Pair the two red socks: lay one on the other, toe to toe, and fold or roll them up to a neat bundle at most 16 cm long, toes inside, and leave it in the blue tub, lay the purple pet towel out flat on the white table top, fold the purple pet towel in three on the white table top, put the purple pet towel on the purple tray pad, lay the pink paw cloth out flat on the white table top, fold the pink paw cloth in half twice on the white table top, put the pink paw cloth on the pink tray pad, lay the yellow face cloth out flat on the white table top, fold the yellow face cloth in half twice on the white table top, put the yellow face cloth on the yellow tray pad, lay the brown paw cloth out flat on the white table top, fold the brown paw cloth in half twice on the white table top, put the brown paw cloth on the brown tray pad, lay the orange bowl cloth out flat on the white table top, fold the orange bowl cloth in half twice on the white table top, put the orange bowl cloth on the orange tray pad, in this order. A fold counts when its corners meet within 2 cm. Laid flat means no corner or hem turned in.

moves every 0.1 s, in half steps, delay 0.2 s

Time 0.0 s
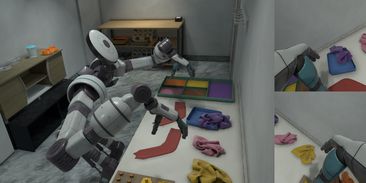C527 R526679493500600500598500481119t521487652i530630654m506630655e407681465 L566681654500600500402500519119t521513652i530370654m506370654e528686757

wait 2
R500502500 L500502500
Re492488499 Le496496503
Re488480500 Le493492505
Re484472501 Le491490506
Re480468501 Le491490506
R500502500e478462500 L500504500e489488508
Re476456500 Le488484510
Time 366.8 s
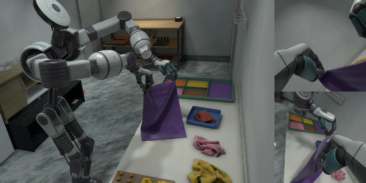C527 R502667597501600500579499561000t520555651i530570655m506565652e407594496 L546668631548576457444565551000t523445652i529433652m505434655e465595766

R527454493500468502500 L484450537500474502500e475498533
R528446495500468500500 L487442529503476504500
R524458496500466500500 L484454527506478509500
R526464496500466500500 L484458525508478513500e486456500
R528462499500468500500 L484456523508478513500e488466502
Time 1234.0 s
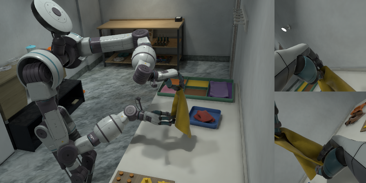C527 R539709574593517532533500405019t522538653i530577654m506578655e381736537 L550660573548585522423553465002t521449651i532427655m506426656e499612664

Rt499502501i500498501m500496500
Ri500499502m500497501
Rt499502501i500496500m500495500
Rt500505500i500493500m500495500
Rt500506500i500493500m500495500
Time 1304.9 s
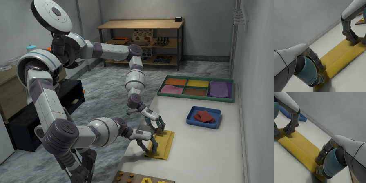C527 R502747544527596498596473494017t522540653i530577654m506576655e414650455 L517747590525596487415528546016t522460653i530424654m506424654e482652714

R506506499 L508508499
R504508499 Lt499501500
L502508500
L502508500t499502500
hold
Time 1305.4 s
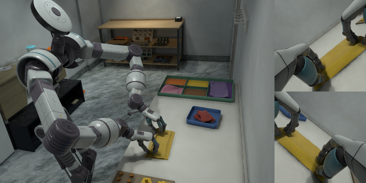C527 R504748544527596498596473494016t521540653i530577654m506576655e414650456 L518748590525596487415528546015t522459653i530424654m506424654e482653713

Rt501499501
Lt499503500
R504506497501502504500 L504506499503500506500t499503501
R504504499500502512500t501498501 L504504499506500511500
R506504499501500518500 L506504499509500517500t499504501e519468480
R506506501502498522500e525470506 L506506499512500520500t499504501
R506506499502500522500 L506504497512500520500t499505501
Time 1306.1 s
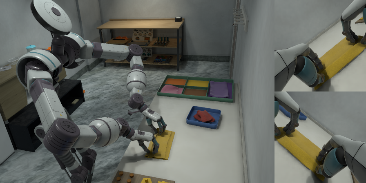C527 R504748544521598498597479493015t521541653i530577654m506576655e416648456 L518748590519598490414522546015t521459653i530424654m506424654e484649711

R506506499501500520500t501496501 L504506499509500519500t499505501
R504506499501500518500 L502506500509500517500t499506501
R502504502501500516500t500495501 L504504499508500513500
R500504500500500510500 L502504500506500509500t499506502
R500504500 Lt499506501i500498500m500498500
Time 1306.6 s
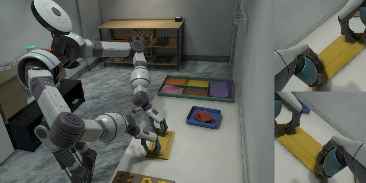C527 R505748544504600500600496493015t522541653i530577654m506577655e422642458 L518749589503600498412504547016t521460653i530424654m506424654e489642706

R502504500500500502500t500493500i500503500m500503500 L502504500t499506501i500497500m500496500
R504504499t500493500m500504500 L504504499i500497500m500496500
Rt500493500i500504501 L506504499i500497501m500496501
R504502499t500495500m500504501 Lt500504501i500496501m500496501
R506502499t500494500i499507501m501507501 L506504499t500506500i500493501m500494501
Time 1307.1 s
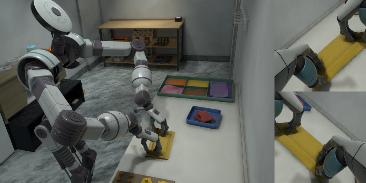C527 R505749544500600500600500493022t522535653i530578654m506578654e423641458 L518749589500600500412500547023t521465654i530422654m506422654e489641705

R508502499m501507501 L508504497m500493501
Rt500496500i500507501m500507501 Li500493500m500494501
Rt500499500i500506500m500505500 Li500494500m500495501
R506504499t500501500i500507500m500506500 L504504497t500506500i500492500m500493501
R508504499i500506500m500505500 L506504497i500492501m500493501
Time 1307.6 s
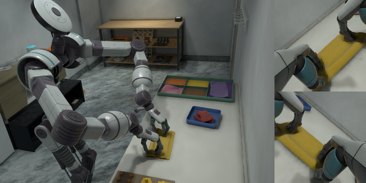C527 R506749544500600500600500493035t521529653i529584655m506585654e423641459 L519749589500600500412500547031t521469653i530418654m506417654e489641704

L506504497e503496493
R504502499t500502500i500504500m500505500 Lt500505500i500493501m500494501
R504502499t500501500i500502500m500502500 L506504497t501504500i500493501m500494501
R506502499t500499500i501500500m500500501 L506504497t501500500
Rt500497500m500498501 Lm500496500
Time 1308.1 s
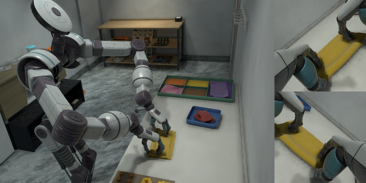C527 R507749544500600500600500493039t522531653i529589654m506590654e423641459 L520749589501600500412501547044t521475653i530410655m506410655e490640704

R504502501t500496500 Lt500493499i500501499m500500499
R504502501t500495500i500503500m499502500e509494503 L504504497t500495499i500503499
R506502501t500496500i500504500m499503500 L506504497t500499500i500502500
R506502501m499504500 L506504497t500504501i500500501m500500501
Lt500505500i500499500
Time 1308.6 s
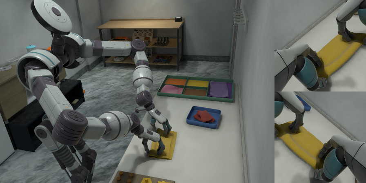C527 R508748544501600500600499493042t521527653i530589654m506589654e425640459 L521749588501600500412501547041t522471653i530409654m506409653e490641703

R502504500t500497500i499505500m500505500 L504502497t500506500i500494500m500496501
R504504499t500497500i499506500m500505500 L506504497i500493500m500495501
R506504499t500497500i500506501m500505501 Li500493500m500494501
hold
Rm501502501
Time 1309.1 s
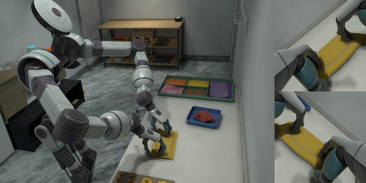C527 R508749544501600500600499493052t521523653i529595654m505595654e425640460 L522749588501600500412501547050t521477653i530407654m506407654e490640703

Ri500501500
Ri501500500 Li501498501
Ri500499500
Rm500500499 Li501499501
Ri500499500m500499500
Ri500498500 Li500499500
Li500499500m499499500
R500502498 Li500501500
R500496500m500499500 L502496500m500501500
R500488500i500498500 L502488500m500500501
R500478500500498502500t500501500 L502478500i500501500
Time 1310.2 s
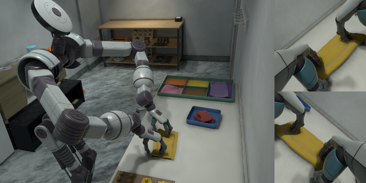C527 R509748543501600500600499493053t521522653i530595655m506595655e425640459 L522749588501600500412501547053t521478653i530405655m505405654e490640703

R500472498500496500500t501507499i500495499m500498499 L502472500500504500500t500493499i500505499m500502499e501472504
R502468489500492500500t500502500i500497500m500498500 L507468507500508500500t500498500i500503499m500503499
R504470479500488500500t500504500i500496500m500495500 L513468514500512500500t500496500i500504500m500506500
R507476468500488502500t500503500i500497500 L518476523500514502500t500497501i500504501
R508478462500488502500i500496500m500495500 L527478526500512502500m500505500
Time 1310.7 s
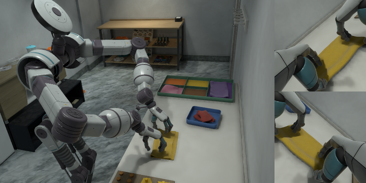C527 R509742542501600500600499497046t522525653i530591655m506593654e422635457 L523742588501600500414501551046t522475653i530409654m506407654e490634705

R508484464500490500500t499500500i500498500m499500500e481472485 L527484528500510502500t500497500i500503500m500504500
R507490468500492500500t500508499i500493499m500497499 L522490523500508500500t500494499i500505499m500504499
R505494481t500500501i500499500m500498500 L515494514t499500500i500501500m500501500
Rt500502500i500498500m500499500 Lt499500500
Rt500498501i500503501m500499501 Lt500501500
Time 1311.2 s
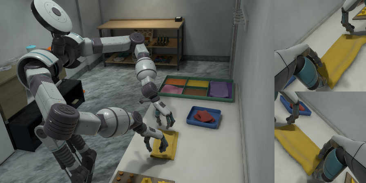C527 R511737534500600500600500507035t521531653i530584654m506588654e418629453 L529738595501600500419500559034t522469653i530415654m506414654e488628711

Ri500501500
Ri500501500m500499500
hold
hold
L498502502
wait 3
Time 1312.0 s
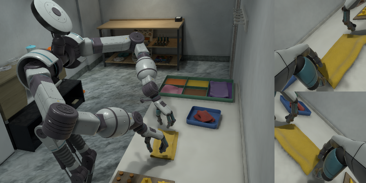C527 R511737533500600500600500507036t521530654i530586655m506586654e418629453 L529738595501600500419500559036t521470653i530414655m506414654e488628711

R501502504501500494500t500502500i500499500 L497502496497498496500i500501499
R500502510500502488500t500503500i500498500m500498500 L493502493494496491500t500496500i500505499m500502500
R497504515501504482500i500499500m500499500 L486504492491494483500t500499500i500502500m500501500e487540519
R497500519502504475500t500508498i500495499m500497499 L484502491486490478500t500497500i500504500m500505500
R493504517501506471500t500502500i500499500m500499500 L481506493485488474500t500497500i500503500m500505500
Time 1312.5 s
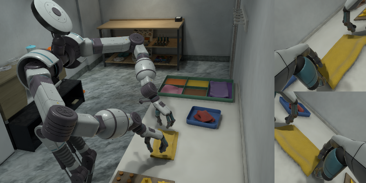C527 R512737535508600500600492505032t522532654i530584655m506585654e416633453 L528738594507600497418507556031t522468653i530417654m506415654e487633713

R491508518501506469500t500504500i500496500m500496500 L479508496483488473500i500505500m500505500
R489510516500506467500i500497501m500496501 L479508496483488473500t500497500i500504500m500505500e473572519
R486512515500506467500t500504500i500496500m500495500e476554500 L479512498483486473500t500497500i500504500m500505500
R487514508501504471500t500504500i500495500m500495500 L478514500485488474500t500497500i500504500m500505500
R489518506500504476500t500504500i500494500m500495500 L480518503488492480500t500497500i500504500m500505500
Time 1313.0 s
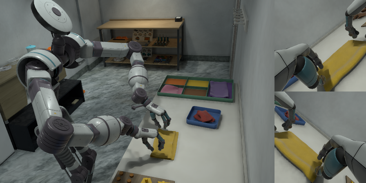C527 R510739539533594499594467500022t522537653i530579655m506580655e409647452 L524739592530594485417534544021t522464653i530423654m506422655e480651718

R489522504t500504500i500495500m500495500 L484520503494496487500t500497500i500504500m500504500
R489526506501500494500t500502500i500498500m500498500 L488526502497498494500t499496500
R494522503t500509498i500494498m500497499 L494522501
R498516500t500501500i500498500m500499500 L498516500t500496500e501504496
R500510500t500503499i500497499 L500512500t501496499i500504499m500503499
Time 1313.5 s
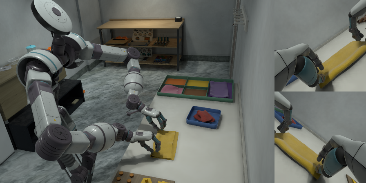C527 R508744540544590499590456499010t522543653i530573654m506574654e406655453 L521744593540590481419544538011t521459653i530428654m506428655e476661719

R502510500t501509497i500494498m500496499 L502510500t501491497i500508497m500505498
R504508499t500499500i500499500m500499500 L504510499t500500501i500499500m500499500
R506504497t500504499i500498499m500498499 L508504499t500499500i500499500m500499500
R506502497t499494502i500505502m500501501 L508504499t500495499i500501500m500501500
R506504497 L508504499t499502501i500497501m500499501
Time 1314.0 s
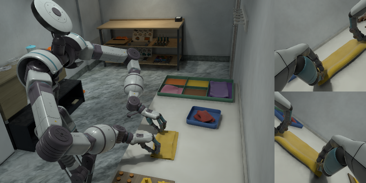C527 R509746540544590499590456499002t522548652i530569653m506572654e406656453 L522746592540590481419544538004t522454653i530430653m506429654e477661718

R506504499 L506504499i500497501m500498501
R506504497i500501500 L508502499
R508502497e509496503 L508502499
R508504497 L508504499t500502500
R506504499t500499500 L506504497t500502500
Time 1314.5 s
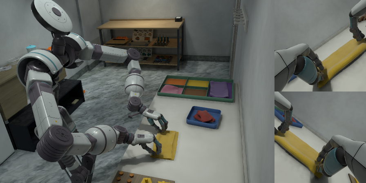C527 R510747539544590499590456498007t521545653i530572655m506572655e407656454 L524747592540590481419544538007t521455653i530428654m506428655e477661718

R504506499 L506506497t500502500
R504504499
R502506500t500499501 L502506500t500503501
Rt500498501 L502506500
hold
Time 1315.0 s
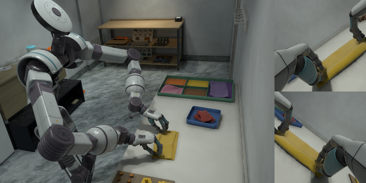C527 R511747539544590499590456498007t521545653i530572654m506572655e408656454 L525748592540590481419544538007t521455653i530428654m506428655e477662717

hold
Lt500504501
R502504502500500502500t500497501 L502506500500500502500
R504504501500500510500 L504506497504500510500
R508504501499500518500 L508506497509500517500t500505501e518472485
R508504501500500522500t500496501 L508506497510500521500
R508504499500500524500t500495501 L508506497510500521500
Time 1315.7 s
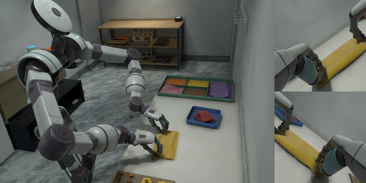C527 R511748539538593499593462499007t521545653i530572654m506572655e410654454 L525748592534593484416538540007t521455653i530428654m506428655e479659716

R506504499500500522500 L504508497510500521500t500505501
R506504499501500520500t500493501i500501500m500501500 L506506499509500517500t501508502i500498501m500498500e521470480
R508504499501502516500t500491501i500503500m500503500 L506506497509500515500t501510502i500497500m500497500
R510502498500500512500t500491501i500501500m500501500 L507504495506500513500i500498500m500498500
R510502500500500510500t500488501i500504500m500504500 L507504495504500510500t500514502i500496500m500496500
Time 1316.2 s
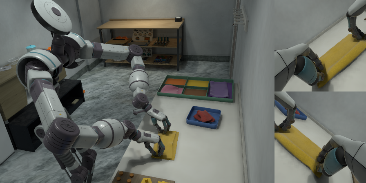C527 R512748539521598500598479498009t521544653i530573654m506573655e415647456 L526748591519598491412521542009t522455653i530426655m506426655e484651712

R510500500499500508500t500490501i500502500m500502500e519482507 L508504497503500508500t500511502i500499500m500499500
R510502498499500506500t500487501i500505500m500505500 L508506497503500506500t500514501i500496500m500496500
R510502498501500506500t501490501i500502500m500502500 L508506497503500506500t500511501i500499500m500499500
R508504499501500506500t500489500i500505500m500505500 L506506497503500506500t500513500i500495500m500495500
R508502499t500491501i500503500m500503500 L506506497t500510501i500498500m500498500
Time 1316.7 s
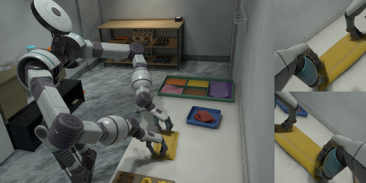C527 R514748539513599500599487498023t521535653i530578654m506578654e420644457 L528748590512599494410514542022t521464653i530422655m506422655e486648709

R508502501498500502500t500489500i500506500m500506500 L506506497501500504500t500512500i500495500m500495500
R508502501499500504500t500492501i500503500m500504500 L506506499t501509501i500497500m500497500
R508502501t500489500i500506500m500506500 L506506499502500502500t501512500i500494500m500494500
R508502499500500502500t500493500i500503500 L506506497502500502500t501508501i500497500m500496500
R508502499500500502500t500491500i500506500m500506500 L508506497t500511500i500494500m500494500
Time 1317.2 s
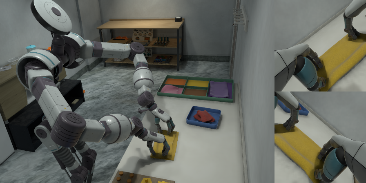C527 R516748539509600499600491498038t521526653i530584654m506584654e422642458 L529748590509600496410510542035t522472653i530417655m506417654e487646707

R508502499i500503500m500504500 L506504497500500502500t500508500i500497500
R508502499500500502500t500492500i500506500m500506500 L506506497t500510500i500494500m500494500
R510502498t500494500i500503500m500504500 L506506497t500507500i500497500m500497500
R510502500t500492500i500506500m500506500 L506504497500500502500t500508500i500494500m500494500
R508502501500500500500t500495500i500504500m500503500 L506504497t500506500i500497500m500497500
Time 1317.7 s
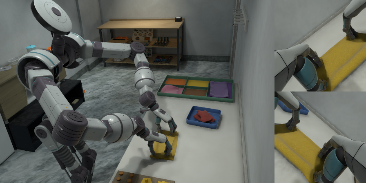C527 R518748539507600500600493498054t522518653i530592654m506592654e424641459 L531748589507600497410508542051t522481653i530410655m506409654e488646705

R508502499t500494500i500506500m500506500 L506504497t500508500i500494500m500494500
R508502499500500500500t500496500i500503500m500503500 L506506497502500500500t500505500i500497500m500497500
R508502501t500494500i500506500m500506500 L506504497t501507500i500494500m500494500
R508502501500500502500t500497500i500503500m500503500 L506504497500500500500t500504501i500497500m500497500e505494493
R508502499t500495500i500506500m500506500 L506504497t501506500i500494500m500494500
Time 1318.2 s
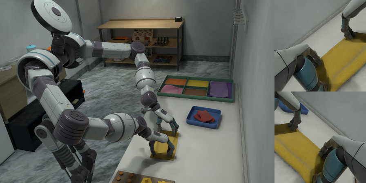C527 R520748539507600500600493498067t521511653i530598654m506598654e425641460 L533748588506600498410506542064t521487653i530403655m506403654e489645703

R508502499t500493500i500507500m500507500e509494505 L508504497500500500500t501509500i500492500m500492500
Rt500493500i500507500m500507500 Lt501510500i500491500m500491500
Ri500505500m500505500 Lt501509500
hold
Rt500498500 Lt500504500
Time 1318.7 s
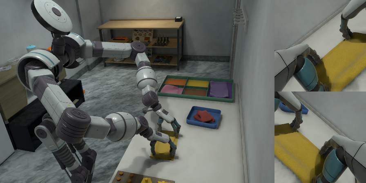C527 R521748539505600500600495498082t521505653i530607655m506607654e427640461 L534748587505600498410506542083t522496653i530393655m505393654e490644702

Lt500501500i500501500
Rt500500501 Lt500492500i499504500m500502500
Rt500501501 Lt500485500i499508500m500504500
Lt501479500i499512500m500506500
Rt500504500i500497500m500499500 Lt501484500i500509500m500506500
Rt501511500i500493500m500497500 Li500506500m500506500
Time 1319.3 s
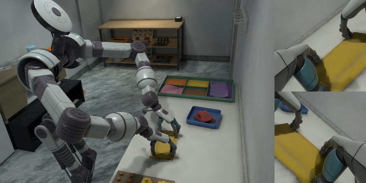C527 R521748539505600500600495498083t521505654i530608655m506608654e427640461 L534748587505600498410506542069t522487653i529400655m505395654e490644702

Rt501519500i500488500m500494500 Lt500496500i500504500m500507500
Rt501520499i500488499m500493499
Rt500513499m500493500 Lt500499500m500504500
Rt500508499i500493500m500492500 Lt500498500i500502500m500503500
Rt500503499m500493500
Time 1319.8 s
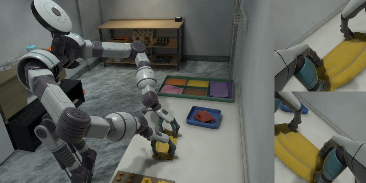C527 R521748539505600500600495498056t522522653i530595654m506602654e427640461 L534748587505600498410506542054t522480653i529407655m506404654e490644702

Rt500501500m500494500 Lm500502500
Ri500498500m500495500 Lm500502500
Rt500499500
Rm500497500
Rt500499500
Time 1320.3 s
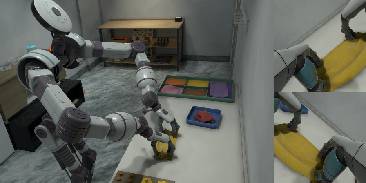C527 R521748539506600500600494498045t522526653i530590654m506592654e427640461 L534748587505600498410506542052t522480653i529408655m506407654e490644702

R502498500t500498500i500501500m500500501 L500498500t499499500i501499500m500499500
R500486500t500492501i500507501m500507501 L500488500t499504500i501494500m500494500
R500476500500498498500t500496501i500505500m500504500 L500478500500502498500t500501500i500495500m500496500
R498470498499494496500t500494501i500507500m500506500 L500470502498508498500t500505500i500493500m500493500
R493472495501488494500t500499500i500501500m500501500 L498468502495516495500t500499500i500499500m500499500
R487474494503480491500t500497500i500503500m500503500 L500470502492524491500t500499500
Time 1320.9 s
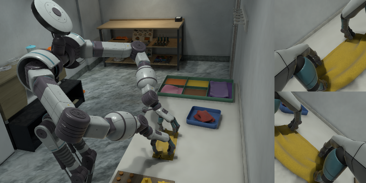C527 R521745539507600500600493499055t521520653i530595655m506595655e425638459 L534745587506600498410506543058t521482653i530404655m506403654e489642704

R480478489502476489500t500503500i500499500m500499500 L500476500492528489500t500494500i500505500m500505500e489482530
R477480484502474487500t500509499i500496499m500497499 L504478499492530489500i500505500m500505500
R473482482504472487500t500502500i500498500m500498500 L504480497490532490500t500495500i500505500m500505500
R471490483504474489500t500503500i500496500m500496500 L502488500490532492500t500496500i500505500m500505500
R473492484504474487500t500503500i500495500m500494500 L504490499490532492500t500494500i500505500m500505500
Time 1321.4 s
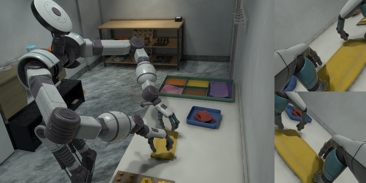C527 R517738537516599503597484519051t522524653i530595654m506596654e414635452 L535738587513599489424517562052t522478653i530406655m506406654e487637712

R476496488504472487500t500507500i500491500m500490500 L506490499488532490500t500496500i500505500m500505500
R476500488506472489500t500509500i500489500m500489500 L506496497488532492500t500494500i500505500m500507500
R478502490508472488500i500493500m500494500 L505498491489532494500i500505500m500505500
R478502492510470488500t500508498i500495499m500498499 L503496485487532496500t500493500i500507500m500506500
R478506492508470488500t500499500i500499500m500499500 L501498484487532496500t500492500m500505500
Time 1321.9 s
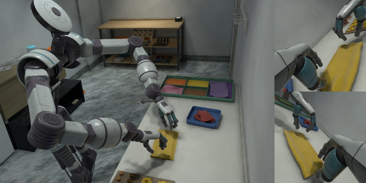C527 R511736534525596511587473541034t522530653i530584655m506584655e401636447 L536735586516596476447529580037t522471653i530414655m506414654e484637716

R480504491508472490500t500501500i500497500m500495500 L501500484487530496500t500489500i500507500m500507500
R481504493508474490500t500503501i500494501m500492501 L501502482489528496500t500490500i500506500
R485504495506478491500t500503500i500496500m500495500 L501502482491524495500t500496500i500506500m500505500
R487506496505482493500t500504500i500495500m500495500 L501500484493520497500t500495500i500506500m500505500
R492502499505488495500t500504500i500495500m500494500 L501500492496512499500i500506500m500505500
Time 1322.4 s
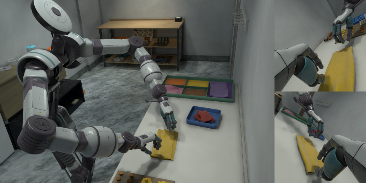C527 R506736532530593524572462558025t522534653i530580655m506579655e395638445 L536734581513592464469538587017t522459654i530422655m506422654e485637714

L501500496498506500500m500505500
Rt500504500i500495500m500496500 Lt500493498i500505498m500502499
Rt499504500 Lt499499500i500501500m500502500
R500502500t499504500
Rt500504500 Li500498501
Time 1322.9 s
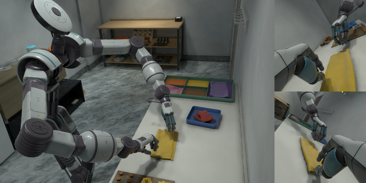C527 R504737532531590529565457563011t522540653i530572655m506571655e392640444 L536734579510591460479542588002t522452653i530432654m506429654e487637711

R500502500500498500500t501504499i500496499m500498499 L500500498498500500500t500501500
R501502504502496500500t500501500i500499500m500499500 L500502488496502499500
R501502508504492497500 L498504476494506499500
R500506512507488495500t500503499i500498499m500499499 L497506460492510499500i500501500
R500508514509486492500t500500501i500499500m500499500 L497506450490514500500t500498500i500502500m500502500
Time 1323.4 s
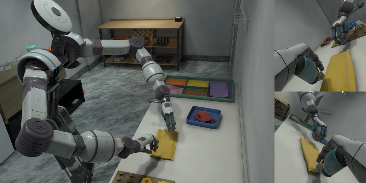C527 R504737533530590531564457564004t522545653i530568654m506569654e393641445 L536734577510590458480544588004t521454653i530430655m506430654e487640710

R503510516511484492500t500503500i500496500m500495500e499540508 L496508440486516498500t500495500i500506500m500505500
R504508513513482492500t500503501m500496501 L495510436486516498500t500495500m500505500
R500510514513480492500t500505500m500496500 L493514436486516498500t500496499i500503499m500501499
R502508514512480490500t500503500i500499500m500499500 L493512436484516499500t501488496i499508497m500504498
R502512510511482492500t500508497i500494498m500497498 L489516439486516498500t502479492i499515494m501507497
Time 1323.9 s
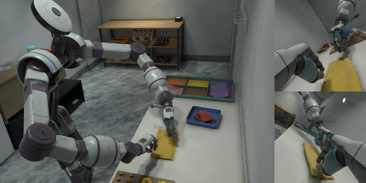C527 R505739537531585543551447568000t522548653i530565655m506565655e394650447 L534736562504585448492553585000t521450654i530434655m506434655e489650698

R501512508511484492500t502518493i499486495m500494497 L489516437487514498500t504470487i499521491m501510496
R503508506507490495500t503528487i499480491m501491495 L489512435491508497500i499521490m501508496
R501512506t504529487i499479491m501492496 L485518438t505472487i500521490
R501510506 L488516441t505473488i500520491
R499510506 L489516447t505472487i499520490
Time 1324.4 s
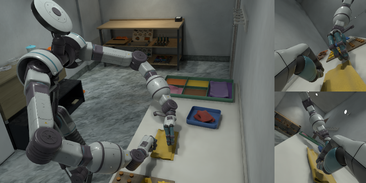C527 R505741540530579554538438569000t520553652i529564654m506561652e397656450 L531740545499579439502561579000t520446652i530436655m506438653e490660684

R500508502 L489516459
R500508500 L491512469t504476489i495517492m500506497
R502506500 L497506484t506474488i499521491m500507497
R500510502 L499504494
R500510500 L500502500t506477490i502520492m501507497
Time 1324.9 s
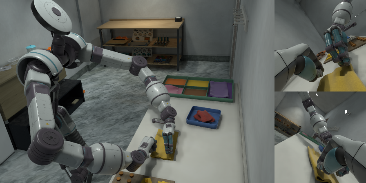C527 R505743541530579554538438569000t519552652i525565655m506561653e398657451 L529743534499579439502561579000t518445652i527435654m506437653e490664676

R502510500 L500502500t505481492i500515493m501505497
R504506499m500493497 Lt504483493i499514494m501504498
R506506499 L500502500t504482493m501505498
R506506497 Lt505478490i498516492m501506497
R506506497m501493496 L500502500t504479491i498516493m500506497
